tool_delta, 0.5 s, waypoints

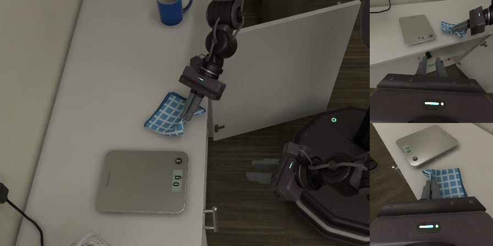R -74 960 651, -48 62 -62, -82 -6 57, 3. L 85 881 440, -72 59 37, 46 0 89, 22. Camera 1734, -7 84 55, 100 8 0

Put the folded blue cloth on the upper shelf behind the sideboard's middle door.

R583579433510503501497 L500500500
